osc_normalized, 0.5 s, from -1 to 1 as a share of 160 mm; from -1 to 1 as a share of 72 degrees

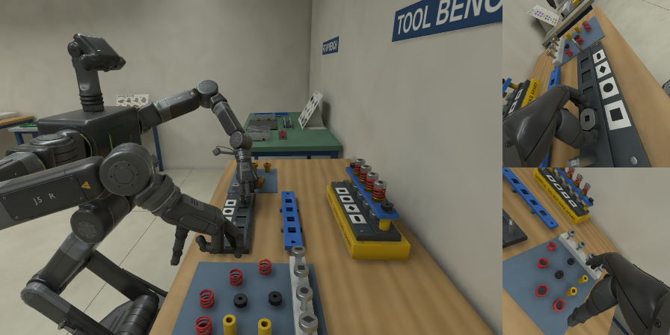R 457 -423 1022, 0 0 -100, 96 30 0, 96, tips 15 -12 123, 23 106 124, 6 106 125, -10 40 66, -21 39 60. L 468 94 883, 0 0 -100, -26 97 0, 46, tips 15 -16 124, 24 -77 126, 6 -78 125, -10 -42 57, -22 -41 52. Base. Camera 591 -853 1359, -9 93 -35, 100 8 -4

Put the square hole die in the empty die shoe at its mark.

[0.003, 0.002, 0.000, 0.000, 0.000, 0.000, -1.00, 0.000, 0.000, 0.000, 0.000, 0.000, 0.000, 0.000, 0.000, 0.000, 0.000, 0.000, 0.000, 0.000, 0.000, 0.000, 0.001, 0.001, 0.126, 0.000, 0.000, 0.000, -0.05, 0.000, 0.000, 0.000, -0.006, 0.000, 0.000, 0.000, -0.006, -0.001, 0.001, 0.011, 0.031, 0.001, 0.008, 0.035, 0.000, 0.000, 0.000]
